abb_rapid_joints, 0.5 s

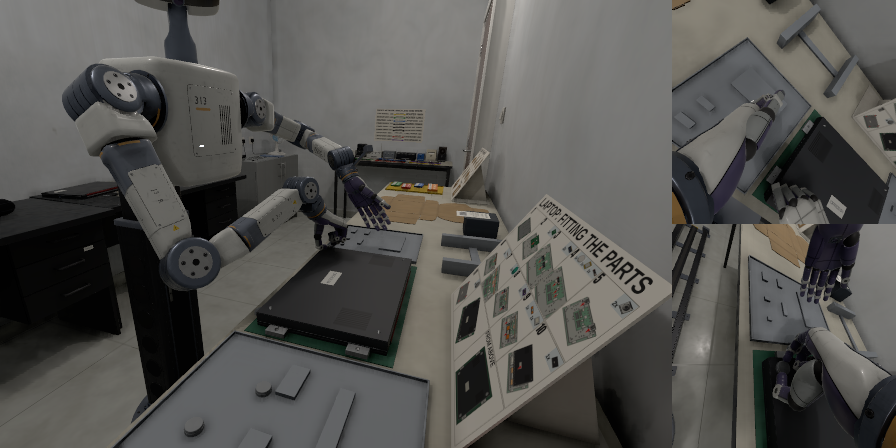R joints 28 5 -64 106 21 -74 11, 380 152 21, 2 2 -100, 49 87 3, 9, tips 17 30 108, 19 63 108, 6 45 70, -9 41 62, -21 41 56. L joints 6 77 -29 127 53 -43 129, 465 256 111, 30 -81 -50, -54 -58 61, 30, tips 56 -104 74, 27 -143 97, 4 -154 102, -18 -145 97, -40 -123 85. Torso joints 719. Base. Camera 688 -690 380, -31 90 -30, 94 33 3
T_ROB_R: MoveAbsJ [27.5,4.8,-63.6,105.8,21.1,-74.1,11.2], vmax, fine, tool0;
T_ROB_R: g_MoveTo 9.1;
T_ROB_R: Set_thumb [16.8,30.3,107.8];
T_ROB_R: Set_index [18.6,63.5,108.4];
T_ROB_R: Set_middle [6.3,45.5,69.5];
T_ROB_R: Set_ring [-9.5,40.8,61.9];
T_ROB_R: Set_little [-21.4,40.9,55.9];
T_ROB_L: MoveAbsJ [6.2,77.5,-28.7,126.9,52.6,-42.6,128.7], vmax, fine, tool0;
T_ROB_L: g_MoveTo 29.5;
T_ROB_L: Set_thumb [55.9,-104.0,74.1];
T_ROB_L: Set_index [26.8,-143.4,97.1];
T_ROB_L: Set_middle [4.3,-153.7,101.7];
T_ROB_L: Set_ring [-17.7,-145.0,97.4];
T_ROB_L: Set_little [-39.7,-122.9,85.3];
Set_torso [718.7];
Set_base [0.0,0.0,0.0];

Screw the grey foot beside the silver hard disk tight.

T_ROB_R: MoveAbsJ [27.5,4.6,-63.7,105.6,21.0,-74.0,11.2], vmax, fine, tool0;
T_ROB_R: g_MoveTo 15.1;
T_ROB_R: Set_thumb [14.2,27.3,106.9];
T_ROB_R: Set_index [22.7,67.8,108.1];
T_ROB_R: Set_middle [6.3,45.4,69.6];
T_ROB_R: Set_ring [-9.5,40.8,62.0];
T_ROB_R: Set_little [-21.3,40.9,56.0];
T_ROB_L: MoveAbsJ [6.3,77.4,-28.7,126.9,52.6,-42.8,128.7], vmax, fine, tool0;
T_ROB_L: Set_thumb [56.7,-104.0,73.8];
T_ROB_L: Set_index [26.9,-143.4,97.2];
T_ROB_L: Set_middle [4.3,-152.8,102.6];
T_ROB_L: Set_ring [-17.6,-144.7,97.7];
T_ROB_L: Set_little [-39.7,-122.5,85.3];
